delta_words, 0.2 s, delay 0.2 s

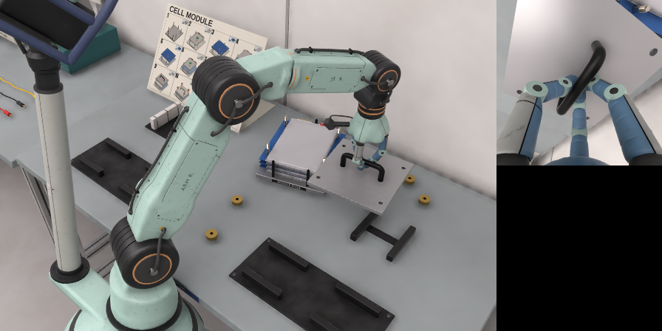R 258 827 939, 1 100 0, 56 0 83, 0, tips 0 -10 146, 4 3 146, -6 4 146. Base. Camera 991, -2 66 75, 100 2 0

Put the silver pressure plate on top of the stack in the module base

R left 51 up 2 away 82 ccw 6 open 28t500524485i472483474m527484476 B500500500
